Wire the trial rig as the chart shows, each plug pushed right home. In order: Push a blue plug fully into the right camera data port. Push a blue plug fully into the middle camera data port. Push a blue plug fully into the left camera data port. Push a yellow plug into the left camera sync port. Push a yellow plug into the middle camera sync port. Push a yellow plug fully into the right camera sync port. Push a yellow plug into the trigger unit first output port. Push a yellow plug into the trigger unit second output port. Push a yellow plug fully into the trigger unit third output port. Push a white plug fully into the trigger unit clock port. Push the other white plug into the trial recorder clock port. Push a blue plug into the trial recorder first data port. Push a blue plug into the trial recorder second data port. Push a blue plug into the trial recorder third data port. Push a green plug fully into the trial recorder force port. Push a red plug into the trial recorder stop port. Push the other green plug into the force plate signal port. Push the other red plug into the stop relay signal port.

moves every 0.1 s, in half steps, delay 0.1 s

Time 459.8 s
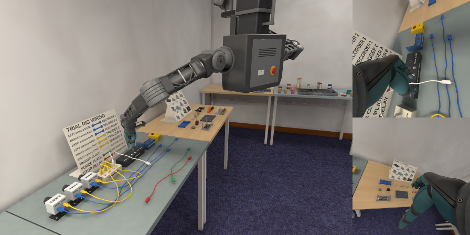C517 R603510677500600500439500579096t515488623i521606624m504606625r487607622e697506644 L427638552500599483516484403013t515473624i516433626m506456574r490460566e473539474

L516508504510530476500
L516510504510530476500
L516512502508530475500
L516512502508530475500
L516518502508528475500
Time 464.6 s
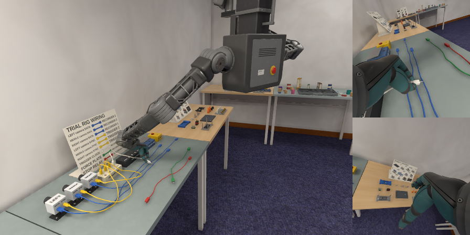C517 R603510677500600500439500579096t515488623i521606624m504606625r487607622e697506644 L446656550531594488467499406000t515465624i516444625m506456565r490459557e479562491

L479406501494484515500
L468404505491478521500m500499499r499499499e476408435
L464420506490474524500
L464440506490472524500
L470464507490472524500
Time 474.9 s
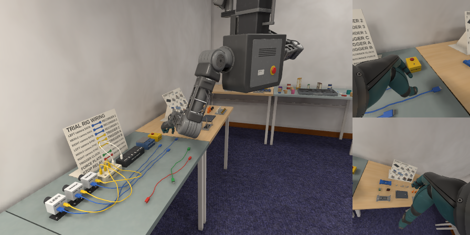C517 R603510677500600500439500579096t515488623i521606624m504606625r487607622e697506644 L482640622519585550591504459017t515475624i515430625m506457574r490460566e510586498

L522556538514500493500
L506548528507500497500
L500534518
L498518508
hold
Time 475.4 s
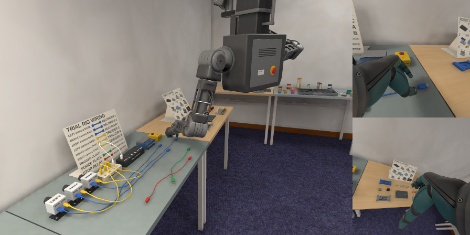C517 R603510677500600500439500579096t515488623i521606624m504606625r487607622e697506644 L487651631524576560591504458017t515475624i515430625m506457574r490460566e518590507

hold
L498500500
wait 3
L504506511
L509512523500502500500
L514518536
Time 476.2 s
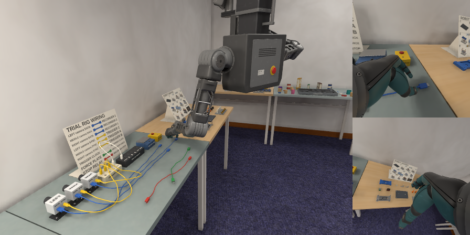C517 R603511677500600500439500579096t515488623i521606624m504606625r487607622e697506644 L487653632524577560591504458017t515475624i515430625m506457574r490460566e518590508

L516524538500504500500
L515530534
L511534523
L506530512
L503524507
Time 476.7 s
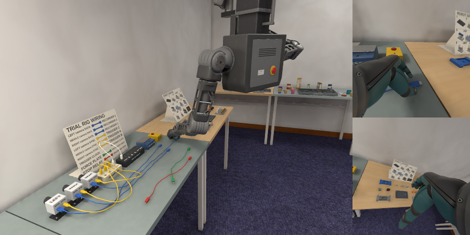C517 R603510677500600500439500579096t515488623i521606624m504606625r487607622e697506644 L491659640525576559590504456017t515475624i515430625m506457574r490460566e521591519

L500514502
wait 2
Lt498501500
Lt497501500
hold
Lt496501501
Lt498497500i500504500
hold
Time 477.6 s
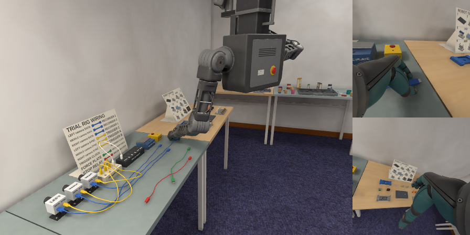C517 R602511677500600500439500579096t515488623i521606624m504606625r487607622e697506644 L491662641526576560590504456017t517475624i515430625m506457574r490460566e522591521

Lt498495500i500504500
Li500504500
Lt498496500i500504500
Lt498495500i500504500
Lt497495500i500505500
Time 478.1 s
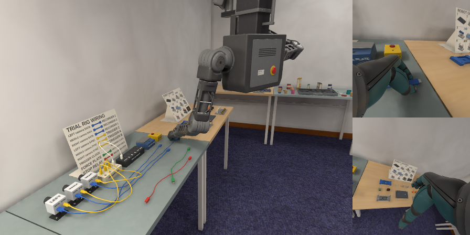C517 R603511677500600500439500579096t515488623i521606624m504606625r487607622e697506644 L491662641526576559590504456011t517472625i515437625m506456574r490460566e522591521

Lt497494499i500505500
Lt497494499i500505500
Lt497497499i500501500
Lt498491497i501507497m500500499r500500499
Lt499484495i502514495m500500497r500500497
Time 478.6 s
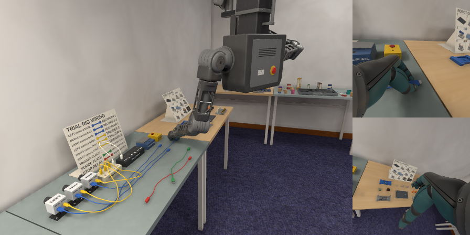C517 R603510677500600500439500579096t515488623i521606624m504606625r487607622e697506644 L491662641526576560590504456006t518470625i516440626m506456574r490460566e522591521

Lt499479493i503518493
L498504498m500500497r500500497
Lm500500497r500500497
Lm500500497
Lm500500497r500500497
hold
Lm500500497r500499497
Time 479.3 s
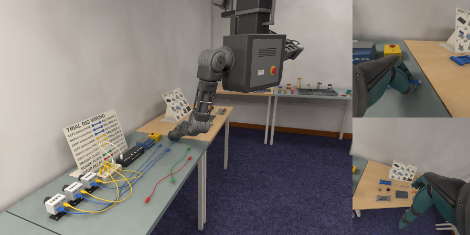C517 R603510677500600500439500579096t515488623i521606624m504606625r487607622e697506644 L491662641526576560590504456004t518468624i516442625m507456568r490460560e522591521

L500502498
L503486497
L503468495498500500500m500500497r500499498
L498444489496500501500t501484495i503515494e475496466
L489428483489500504500t501486496i502513495e464492459
L474422469479500510500t501488496i502511496m500499498r500499499e452488458
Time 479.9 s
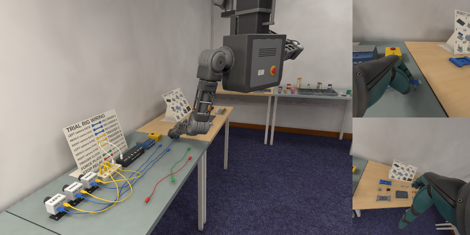C517 R603510677500600500439500579096t515488623i521606624m504606625r487607622e697506644 L491656640525577558590504456004t516468624i516441625m507456564r490458556e520591517

L460424458470500514500t501486495i502513495
L451430454466500515500t501484495i503515495
L447436453464500514500t501482494i503517493
L444446450464500514500i503518493
L440452447463500516500
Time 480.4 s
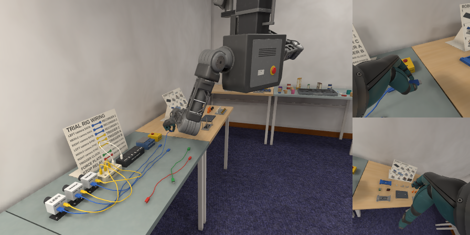C517 R603510677500600500439500579096t515488623i521606624m504606625r487607622e697506644 L481639629516591538590503457004t517467624i516441625m507455562r490457556e508587509

L433466442463500516500t502482494
L430478439464500514500e453474491
L425490434464498514500t501485495i502515494e453474489
L421496431463498516500t500490498i501510497
L422500429463500516500t500492498i501508498
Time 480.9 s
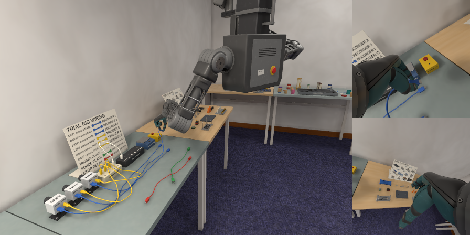C517 R603510677500600500439500579096t515488623i521606624m504606625r487607622e697506644 L464631613502600508590502457004t517467624i516441625m507455562r490457556e497581507

L424500429464500514500
L421500431466500515500m500500501
L421500431466498515500
L422500429463498516500
L424502429463498516500e470474497
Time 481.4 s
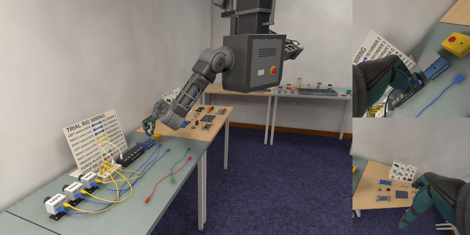C517 R603510677500600500439500579096t515488623i521606624m504606625r487607622e697506644 L443631594489597477590500457005t517468625i516440626m507455563r490457556e489575504

L425506432463500516500
L427508434466500515500
L432512437466498515500
L434514438465498517500
L438520441465500517500
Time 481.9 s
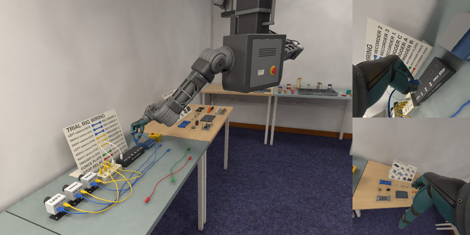C517 R603510677500600500439500579096t515488623i521606624m504606625r487607622e697506644 L424632575477583449591500458005t517468625i516440626m507455563r490457556e483570504

L441528445468500515500
L456542459475500511500
L473552475484500507500t501490497i502511496
L490550490493500503500t501488496i502513495
L497536497t501486496i502514495
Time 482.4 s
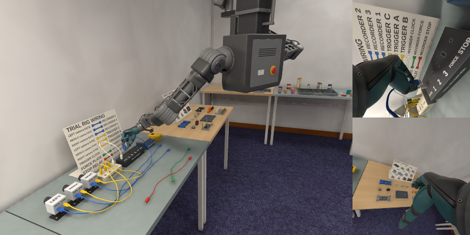C517 R603510677500600500439500579096t515488623i521606624m504606625r487607622e697506644 L411640563469565431591499459005t518468625i516440626m507455563r490457556e483571510

L500520500t501484495i503515494
Lt500490497i501510497
Lt500492498i501508498
hold
Li501509497
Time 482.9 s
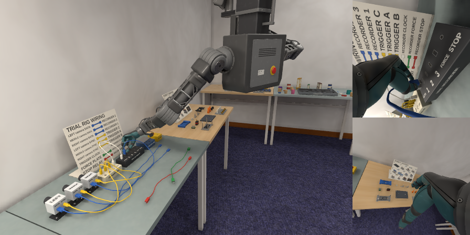C517 R603510677500600500439500579096t515488623i521606624m504606625r487607622e697506644 L410645563469564430591499459005t518468624i516441626m507455563r490457556e484572512

hold
hold
hold
L500500500502506498500
L502502500502510498500
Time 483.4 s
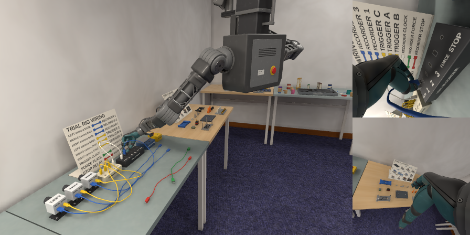C517 R603510677500600500439500579096t515488623i521606624m504606625r487607622e697506644 L410645563469564430591499459005t518468625i516441625m507455563r490457556e484572512

L502502498502512498500
L502502502504510499500
L500504502502508498500
L498508500
L500510500500500500500
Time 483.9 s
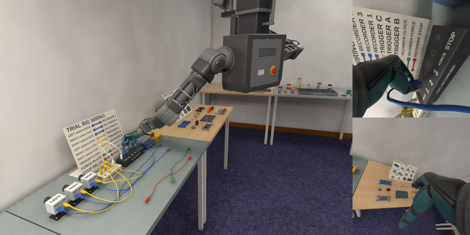C517 R603510677500600500439500579096t515488623i521606624m504606625r487607622e697506644 L410646563464566435587499451005t518468625i516441625m507455563r490457556e483571508

L500510500
hold
hold
Lt501490497i502510496
Lt501488497i502512496
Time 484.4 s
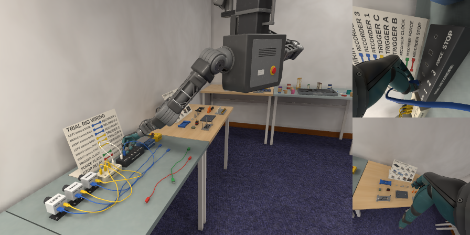C517 R603510677500600500439500579096t515488623i521606624m504606625r487607622e697506644 L410648563464566435587499451005t518468625i516441625m507455563r490457556e484572509

Lt501486496i502514495
Lt501488496i502512496
Lt501486496i502514495
Lt501484495i503515494
Lt501483494i503517493
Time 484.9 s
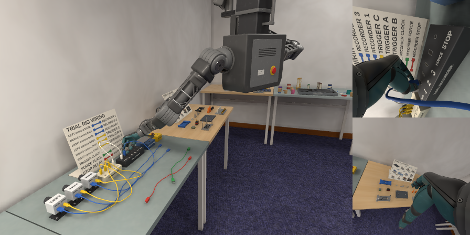C517 R603510677500600500439500579096t515488623i521606624m504606625r487607622e697506644 L410648563464566435587499451005t518468624i516441625m507455563r490457556e484572509

L500502498t503472488i506527487r500500501
L503504497502496500500t504460480i508537478
L503506495504496501500t504463482i508535480
L505510495t504461479i508538477
L505512495r500500499
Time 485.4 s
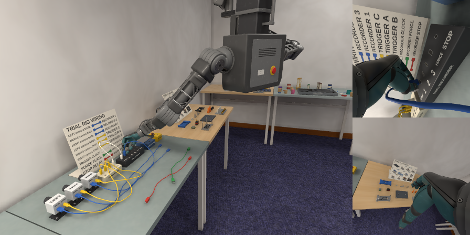C517 R602510677500600500439500579096t515488623i521606624m504606625r487607622e697506644 L411648563465567435588500452003t518467624i516442625m507455563r490457556e484572509

L507514495i509538476
L507516495i509539476
L508518494
L508518494
L508520494
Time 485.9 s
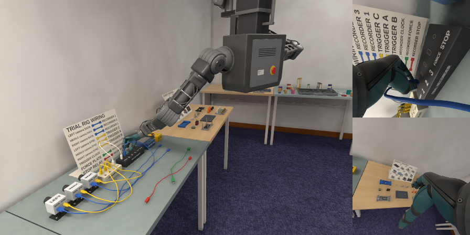C517 R602510677500600500439500579096t515488623i521606624m504606625r487607622e697506644 L411649563464567435588501452002t517465624i516440625m507455563r490457555e485572509

Lt506464481
L506518491
L506514493
hold
hold
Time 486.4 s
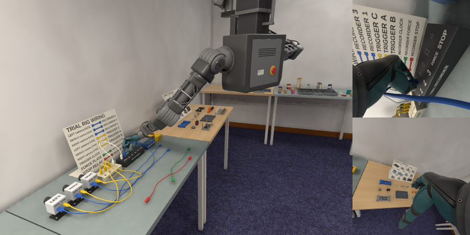C517 R602510677500600500439500579096t515488623i521606624m504606625r487607622e697506644 L411650562464567435588501452002t517464623i516440625m507455563r490457555e485573509

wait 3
L503508497t503481493i504523491
L500500500500500500500t501500500i500501500
Lt500502500i500498500
L502500500t500503500i500496500
L507492514t499509500i500492500m500500502r500501503e494496507
L516482530t499510500i500491499m500501506r500502506
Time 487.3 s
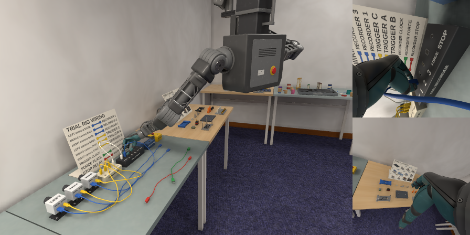C517 R603510677500600500439500579096t515488623i521606624m504606625r487607622e697506644 L411650562464567435588501452007t517467624i515437626m507455563r490457555e485573509

L526468549t499507501i500495500m500501504r500502508
L537458562t499502500i500499500m499500506
L547450572m499500506r500501504
L556448578
L566454572505500495500i500501500m500500502r500500502
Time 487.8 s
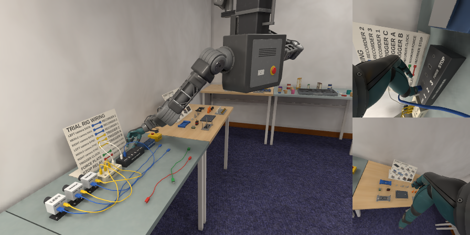C517 R603510677500600500439500579096t515488623i521606624m504606625r487607622e697506644 L418641575464567436588502452018t515476624i515430625m506456571r490460564e485573514

L570462563514500491500m500500501
L558478534525500487500
L545496510532498485500e503502460
L532506493535498483500m500500501
L530508493537498484500
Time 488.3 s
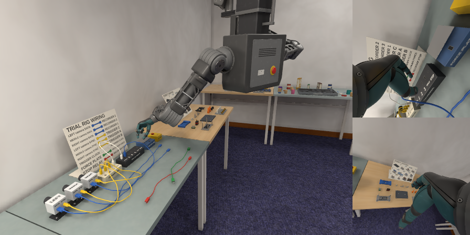C517 R603510677500600500439500579096t515488623i521606624m504606625r487607622e697506644 L434634587470579447588502453017t515475624i515430625m506456573r490460566e487575513

L533508491537500484500
L536506488537500484500
L536502488537500484500
L540500488537498482500
L542500487537498482500
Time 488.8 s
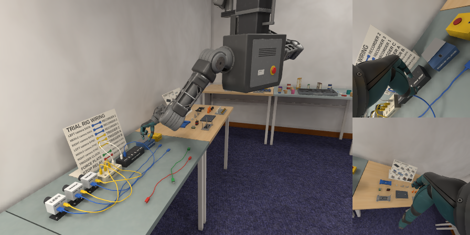C517 R603510677500600500439500579096t515488623i521606624m504606625r487607622e697506644 L443636586483595475589504454017t515475624i515430625m506456574r490460566e489574497

L544500485537500484500
L544500487537500484500e513480435
L544500487537500484500
L542500487537500484500
L544502485535500481500
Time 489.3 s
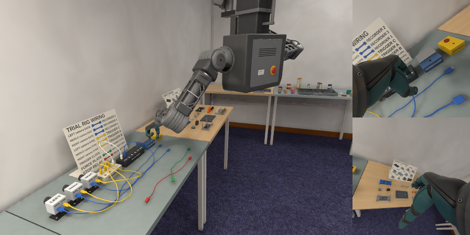C517 R603510677500600500439500579096t515488623i521606624m504606625r487607622e697506644 L455636584498600507590505456017t515475624i515430625m506456574r490460566e493570481

L542506487535500481500
L540510488537498484500
L540518488537498484500
L540524488537500482500
L535530490537500484500
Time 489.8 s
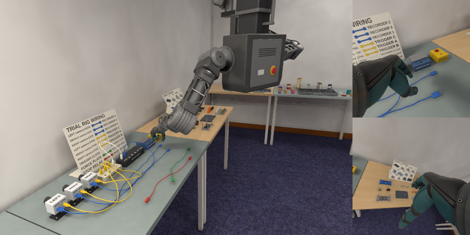C517 R603510677500600500439500579096t515488623i521606624m504606625r487607622e697506644 L466638582513592537591504458017t515475624i515430625m506456574r490460566e502568468

L530538493534498485500
L523550505525498487500
L513558515516500491500
L501550521
L498536516
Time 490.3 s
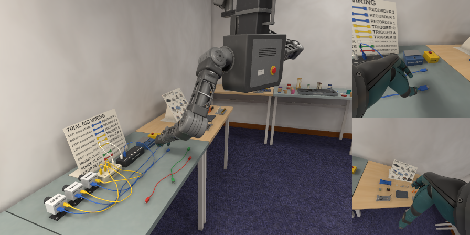C517 R603510677500600500439500579096t515488623i521606624m504606625r487607622e697506644 L474648583524577559591503459017t515476624i515430625m506456574r490460566e512573468

L498518508
hold
L500502498500500500500
hold
hold
hold
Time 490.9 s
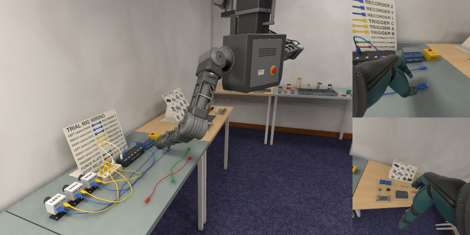C517 R603510677500600500439500579096t515488623i521606624m504606625r487607622e697506644 L473653585524577559591503459017t515476624i515430625m506456574r490460566e513575471

L506506512
L509512523
L515518532500502500500
L517520535
L514528530500502500500
L511532523
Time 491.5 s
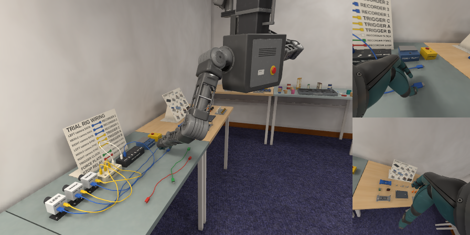C517 R603510677500600500439500579096t515488623i521606624m504606625r487607622e697506644 L476656591524577559591503458017t515476624i515430625m506456574r490460566e514579476

L506530512
L503524505
hold
L500504502
hold
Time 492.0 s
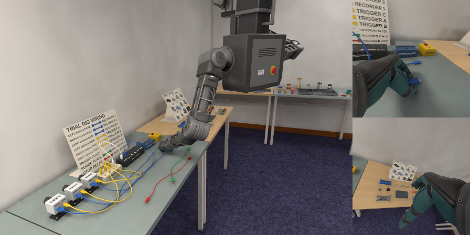C517 R603510677500600500439500579096t515488623i521606624m504606625r487607622e697506644 L478662594525577559591503458017t516476624i515430625m506456574r490460566e516582482

Lt498500501
hold
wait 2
Lt499494500i500505500
hold
Lt499493499i500505500
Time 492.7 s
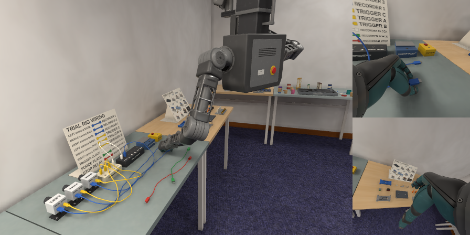C517 R603511677500600500439500579096t515488623i521606624m504606625r487607622e697506644 L477662594525577559591503458016t516475625i516431625m506456574r490460566e516582481

Lt499493499i500505500
Lt498494499i500505500
Li500505500
Lt498498500i500502500
Lt499494498i501507498m500500499r500500499
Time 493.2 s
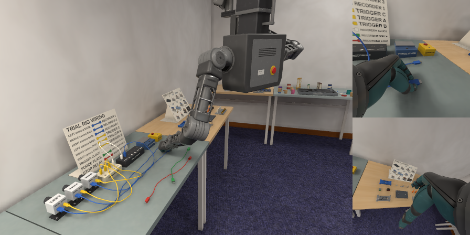C517 R603510677500600500439500579096t515488623i521606624m504606625r487607622e697506644 L478662594525577559591503458006t517468625i516438626m506456574r490460566e516582482

Lt500487495i502513495m500500497r500500497
Lt500482493i503518493
Lt499488496i501511496m500500497r500500497
Lt499493498i501506498m500500497r500500497
Lm500500497
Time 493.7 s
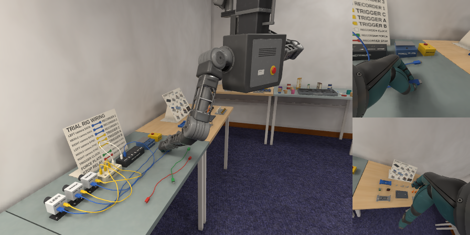C517 R603510677500600500439500579096t515488623i521606624m504606625r487607622e697506644 L478662594525577559591503458004t517467624i516440625m506456571r490459562e516582482

Lm500500497r500500497
Lm500500497r500499497
L500498498
L502484498m500500497r500499498
L505464497
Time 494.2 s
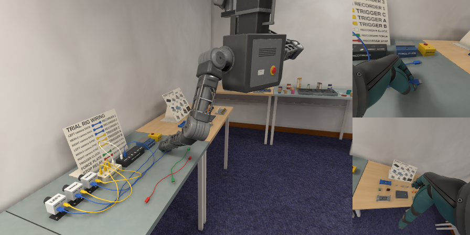C517 R603510677500600500439500579096t515488623i521606624m504606625r487607622e697506644 L478662594525577559591503458004t516467624i516439625m506456567r490459558e516582482

L501442496495500503500m500500497r500499498e480478469
L493428494488500506500e469470464
L479422493479500510500t500492498i501509497m500499498r500499499e455468471
L469424491471500512500t501490498i502510497e446468484
L463430492466500515500t501488497i502512496
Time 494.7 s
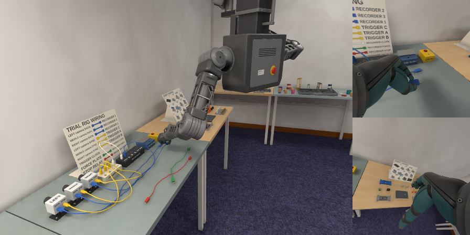C517 R603511677500600500439500579096t515488623i521606624m504606625r487607622e697506644 L476647592521584551591503458005t516467624i516440625m506455563r490457556e511577475

L459436491463500516500t501486496i502513496
L457446490464500514500t502485495i502515495
L454454487464500514500t502483494i503517494
L450466486466500515500
L446478486465498517500t501489496i501512496
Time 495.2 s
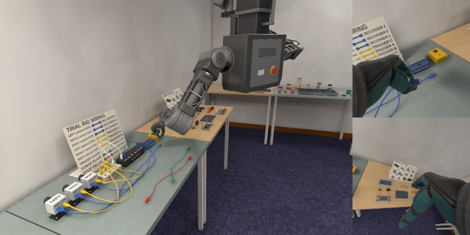C517 R603510677500600500439500579096t515488623i521606624m504606625r487607622e697506644 L464633588508597523590503457004t517466624i517440625m506455563r490457556e498571476

L442492485463498516500t500494498i499507498
L440498484463498516500
L438498484466500515500t501493498
L440500482466500515500
L440500482464498514500
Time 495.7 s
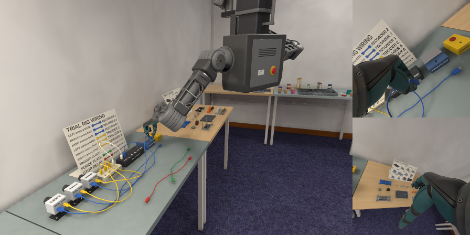C517 R603510677500600500439500579096t515488623i521606624m504606625r487607622e697506644 L448631583494600493590502457005t517467624i515439625m506455562r490457556e490570485

L440502482463498516500
L440502482465498517500
L440502482465500517500
L442504483466500515500
L442508485466498515500
